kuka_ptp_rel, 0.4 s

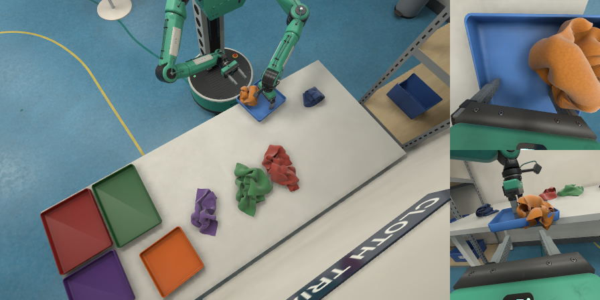R joints 50 41 -112 124 -50 -89 107, 475 -125 793, 99 14 -9, 14 -99 0, 61. L joints 79 -1 -95 58 83 -81 -30, 667 -82 796, 0 0 -100, -100 0 0, 108. Torso joints 584. Base. Camera 1210 -664 2015, -31 17 -94, 52 85 -1

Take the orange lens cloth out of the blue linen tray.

R: PTP_REL {A1 -3.05, A2 -2.49, A3 -2.01, A4 -10.35, A5 -12.83, A6 -0.53, A7 7.31}
R: GRIP(64.0)
L: PTP_REL {A1 -0.10, A2 -0.03, A3 -0.05, A4 -0.07, A5 -0.06, A6 0.10, A7 -0.02}
L: GRIP(107.9)
SET_torso({t1 1.4})
